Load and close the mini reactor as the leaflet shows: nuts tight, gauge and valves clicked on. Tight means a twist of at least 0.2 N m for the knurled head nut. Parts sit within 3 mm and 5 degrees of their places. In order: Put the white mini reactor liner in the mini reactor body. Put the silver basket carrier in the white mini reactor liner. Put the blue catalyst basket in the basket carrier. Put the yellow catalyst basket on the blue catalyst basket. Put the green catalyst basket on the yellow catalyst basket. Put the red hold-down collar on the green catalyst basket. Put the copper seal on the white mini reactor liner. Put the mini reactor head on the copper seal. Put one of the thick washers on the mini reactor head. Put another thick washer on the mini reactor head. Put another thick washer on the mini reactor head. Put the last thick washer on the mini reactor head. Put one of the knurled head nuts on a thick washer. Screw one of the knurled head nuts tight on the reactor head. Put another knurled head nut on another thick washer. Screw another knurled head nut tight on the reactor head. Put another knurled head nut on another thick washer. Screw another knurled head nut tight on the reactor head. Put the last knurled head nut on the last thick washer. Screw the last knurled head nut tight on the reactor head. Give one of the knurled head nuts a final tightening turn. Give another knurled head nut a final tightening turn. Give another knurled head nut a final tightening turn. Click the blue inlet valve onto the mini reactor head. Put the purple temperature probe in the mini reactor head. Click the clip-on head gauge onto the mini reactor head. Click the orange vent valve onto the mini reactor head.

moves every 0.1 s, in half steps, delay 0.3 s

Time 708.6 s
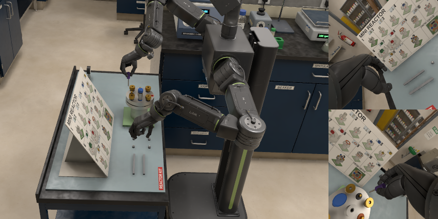C536 R479729633499600500400499495006t513529604i520547605m505549606r492536547l482535543e508658706 L497740538500600500600500505033t512483604i520438606m505438605r492466555l482467550e588703507

hold
hold
hold
hold
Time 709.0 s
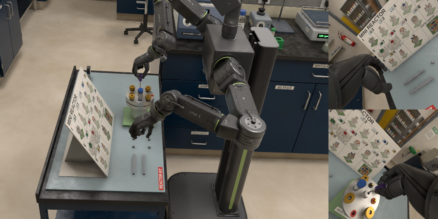C536 R491730630500600500400500495006t513529604i520547605m505549606r492536547l482535543e513649699 L497740538500600500600500505033t512483604i520438606m505438605r492466555l482467550e588703507

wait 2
R504500500505500506500
R506502497509500509500
R506508497
R504516500t499514495m500490495
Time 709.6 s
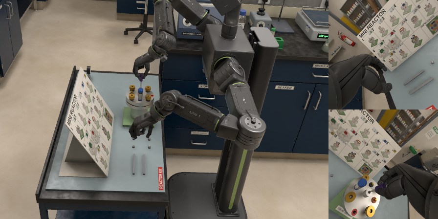C536 R491730630500600500400500495006t513529604i520547605m505549606r492536547l482535543e513648698 L497740538500600500600500505033t512483604i520438606m505438605r492466555l482467550e588703507

R502528502
R502536504500500502500
R502540504
R502544502
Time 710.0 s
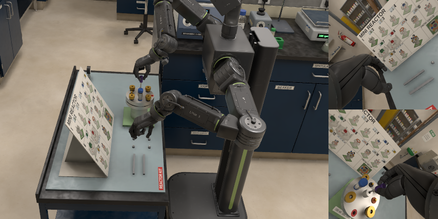C536 R491731630497600504400497495006t512529604i520546605m505549606r492536547l482535543e513648694 L497740538500600500600500505033t512483604i520438606m505438605r492466555l482467550e588703507

R502540502e486520481
R502536502t501510497i499497499m499492497
R502522502t500504499i500499500m500497499
R502512502t500499500i500501500m500501500
